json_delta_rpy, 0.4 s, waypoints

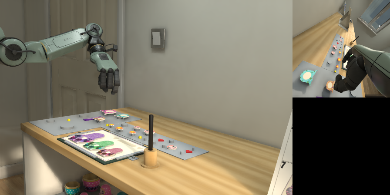R 613 -346 925, 0 0 -100, -50 -86 0, 33, tips 21 20 133, 21 92 134, 8 52 89, -14 49 79. Camera -414 -1090 1140, 86 48 -18, 49 -87 3

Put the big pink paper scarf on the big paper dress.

{"arm": {"position": {"x": 119.0, "y": 95.2, "z": 37.1}, "rotation": {"roll": 0.1, "pitch": 0.2, "yaw": -4.4}, "grip": 0.29, "thumb": {"thumb_x": 0.0, "thumb_y": -0.1, "thumb_z": -0.1}, "index": {"index_x": -0.5, "index_y": 0.7, "index_z": 0.0}, "middle": {"middle_x": 0.0, "middle_y": 0.0, "middle_z": 0.1}, "ring": {"ring_x": 0.0, "ring_y": 0.0, "ring_z": 0.1}}}
